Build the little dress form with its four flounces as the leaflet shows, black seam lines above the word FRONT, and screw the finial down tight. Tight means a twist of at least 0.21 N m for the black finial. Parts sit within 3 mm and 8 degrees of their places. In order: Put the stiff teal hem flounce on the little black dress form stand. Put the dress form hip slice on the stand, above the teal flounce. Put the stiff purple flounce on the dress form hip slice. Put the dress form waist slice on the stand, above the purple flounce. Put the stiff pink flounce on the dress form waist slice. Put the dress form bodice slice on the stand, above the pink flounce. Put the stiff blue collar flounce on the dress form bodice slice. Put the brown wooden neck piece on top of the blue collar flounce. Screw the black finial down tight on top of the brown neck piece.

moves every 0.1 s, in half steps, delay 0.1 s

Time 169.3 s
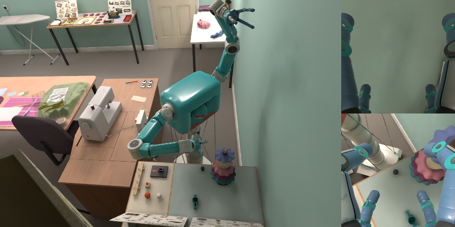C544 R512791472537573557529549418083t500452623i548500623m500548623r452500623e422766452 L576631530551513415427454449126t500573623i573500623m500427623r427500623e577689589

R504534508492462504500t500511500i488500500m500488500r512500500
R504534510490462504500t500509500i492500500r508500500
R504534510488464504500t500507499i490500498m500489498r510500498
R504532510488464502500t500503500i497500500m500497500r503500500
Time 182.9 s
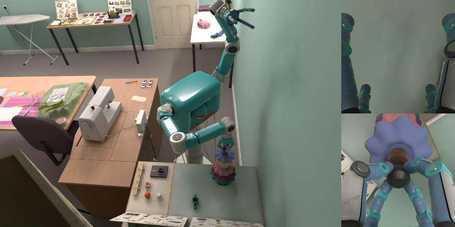C544 R553798469501600500600499499022t500482622i519500622m500518622r483500622e484751449 L577631530551513415427454449126t500573623i573500623m500427623r427500623e577689589

R496502502500610500500i471502483m501466475r531502479e496486502
R496502504500610502500i471502482m501466475r531502479
R498504504500610502500i471502482r531502479
R498504502500610500500i471502482r531502479
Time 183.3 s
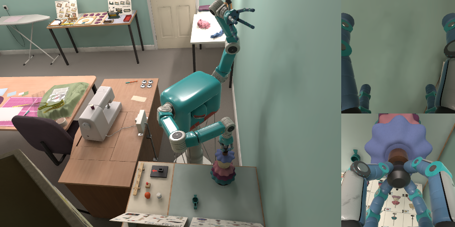C544 R553798469500600500569500427022t500483622i519500622m500518622r483500622e483749449 L577631530551513415427454449126t500573623i573500623m500427623r427500623e577689589

R498502504500610500500i471502482r531502479e498484504
R500504504500610500500i471502482r531502479
R500504502500610500500i471502482m501466474r531502479
R500504502500610500500i471502482m501466474r531502479
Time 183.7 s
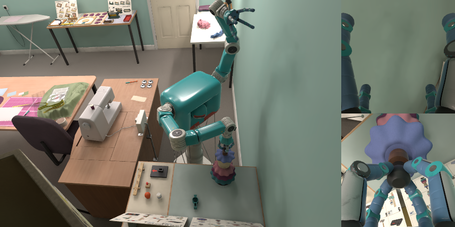C544 R553798469500600500495500400022t500483622i519500622m500518622r483500622e483746450 L577631530551513415427454449126t500573623i573500623m500427623r427500623e577689589

R500504502500610500500i471502482m501466474r531502479
R500504502500602500500i471502482r531502479
R500504502500566500500i471502482m501466474r531502479e500488504
Ri471502482m501466474r531502479
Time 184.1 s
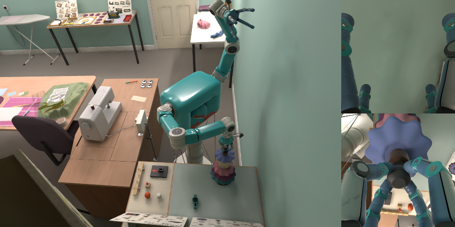C544 R553799469500600499432500426022t500482622i519500622m500518622r483500622e483744451 L576631531551513415427454449126t500573623i573500623m500427623r427500623e577689589

Ri471502482m501466474r531502479
Ri471502482m501466474r531502479
Rt500519490i477502489m501472483r524502486
Rt500507497i492501497m500489495r509501496
Rt500499500i501500500m500501500r499500500
Rt500498500i502500500m500502500r498500500
Rt500497500i503500500m500502500r497500500
